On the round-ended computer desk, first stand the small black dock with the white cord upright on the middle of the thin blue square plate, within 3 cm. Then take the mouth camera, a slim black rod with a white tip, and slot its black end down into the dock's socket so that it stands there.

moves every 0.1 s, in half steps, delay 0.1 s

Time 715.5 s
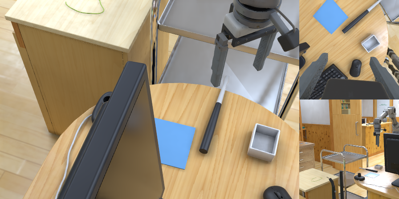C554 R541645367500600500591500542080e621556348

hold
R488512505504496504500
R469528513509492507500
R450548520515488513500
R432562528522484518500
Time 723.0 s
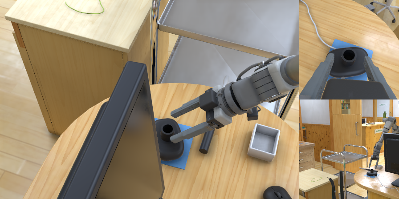C554 R516699374429571502502499600056e597582344

R527502508507460489500e512492549
R523504510505460490500e508500545
R525506512505462490500
R525506512505462490500
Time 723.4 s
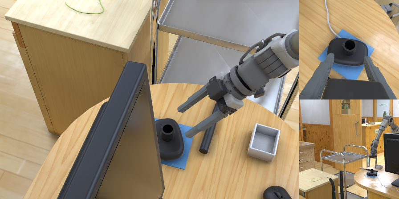C554 R522698376436576487475495597056e600579354

R525506512507460489500
R525504512507460489500
R527504510507462489500
R527504512505462490500
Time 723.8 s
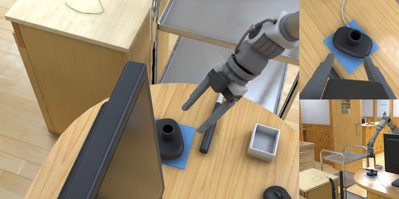C554 R527699378447581475449493586056e600581358

R527506514505462490500
R525504514505462492500
R527504512507460491500
R527504512507460489500
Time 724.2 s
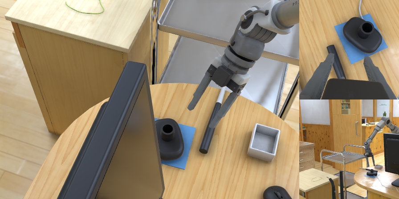C554 R532700381461585466428495569056e598584360

R527504514507462489500
R525506514505464490500
R523504514505468492500
R519502510503474494500
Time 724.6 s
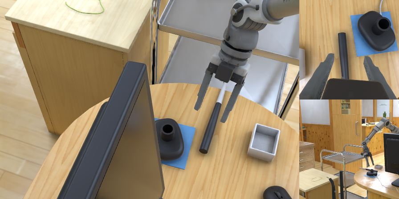C554 R538701384477589461412498547056e597588361

R512502505504482496500
hold
hold
R500500500500500500500
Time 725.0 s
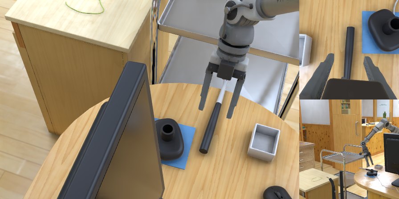C554 R540701385485591461406500535056e596590362

hold
R500502500
R502518502
R502538502
R502556502
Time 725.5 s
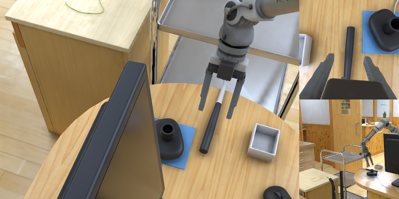C554 R541702385485591461406500535056e595590362

R502558502
R502552502
R500540502
R500522500
